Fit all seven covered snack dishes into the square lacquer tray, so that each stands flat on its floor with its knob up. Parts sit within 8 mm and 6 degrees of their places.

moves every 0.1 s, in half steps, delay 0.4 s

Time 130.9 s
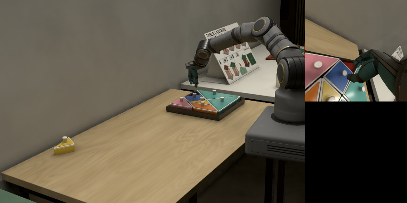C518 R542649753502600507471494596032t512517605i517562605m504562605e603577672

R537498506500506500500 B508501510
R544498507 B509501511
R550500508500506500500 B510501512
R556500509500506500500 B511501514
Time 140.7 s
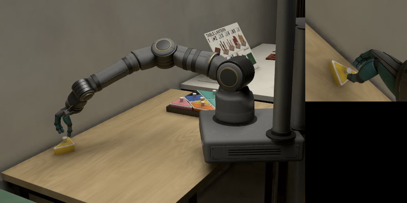C518 R413658641497600507422494562032t512517605i517562605m504562605e508588645

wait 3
R499504502
R499508502
R498514499
R498516499
R498520499
R498520499
R498516499
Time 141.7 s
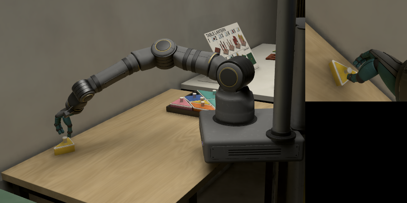C518 R412659641497600507422494562032t512517605i517562605m504562605e508589645

R500512500
hold
hold
hold
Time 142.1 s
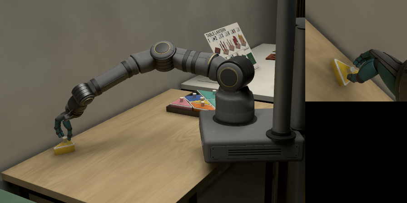C518 R412663641497600507422494562032t512517605i517562605m504562605e507591644

Rt500503500i500498500m500498500
Rt500505500i500496500m500495500
Rt500505500
Rt500505500i500496500m500495500
Rt500504500i500496500m500495500
